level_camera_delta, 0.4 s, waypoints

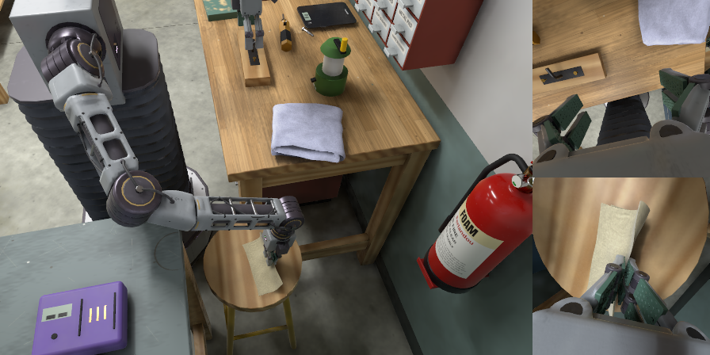R 20 1117 551, -19 98 -6, 93 20 29, 3. L -43 658 1031, 0 100 0, 21 0 -98, 112. Camera 1798, 1 79 61, 100 -1 0

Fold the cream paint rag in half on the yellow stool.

R519521507501500496502 L500500500500500500500
